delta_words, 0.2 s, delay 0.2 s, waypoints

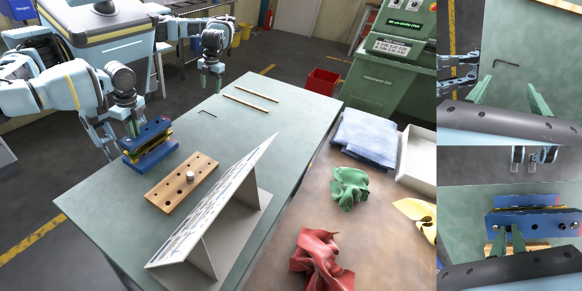R -268 515 627, 0 100 0, 42 0 91, 12. L -12 509 958, 0 100 0, 81 0 -58, 70. Base. Camera 660, 3 67 74, 100 -4 0

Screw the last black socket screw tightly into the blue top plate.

R left 1 away 2 cw 29 close 12 L up 1 ccw 1 B500500500
